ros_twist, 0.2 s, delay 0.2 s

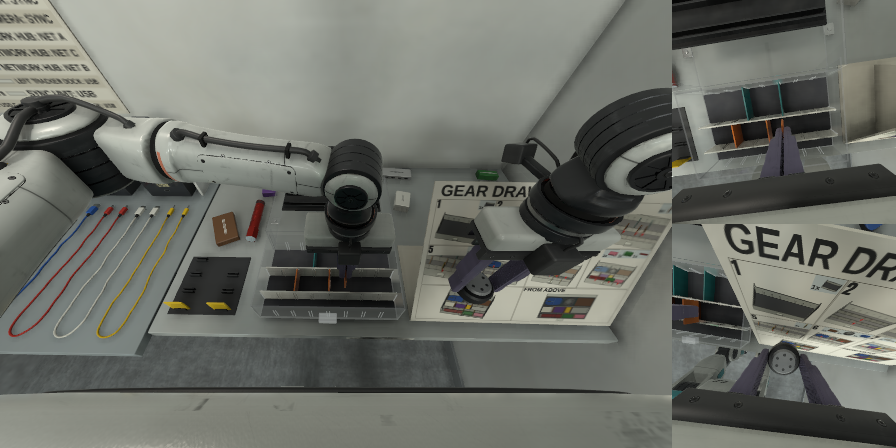R 299 -234 156, 0 0 -100, 0 -100 0, 56. L 353 -19 91, 5 0 -100, -1 -100 0, 2. Base. Head 0 52. Camera 145 0 512, 62 0 -79, 0 -100 0

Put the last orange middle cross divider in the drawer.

right_twist: {linear: {x: 0.000, y: 0.000, z: 0.000}, angular: {x: 0.00, y: 0.00, z: 0.00}}
right_gripper: {position: 0.049}
left_twist: {linear: {x: 0.000, y: -0.004, z: -0.021}, angular: {x: 0.00, y: 0.00, z: 0.00}}
left_gripper: {position: 0.000}
cmd_vel: {linear: {x: 0.000, y: 0.000}, angular: {z: 0.00}}
head: {pan: 0.00, tilt: 0.00}
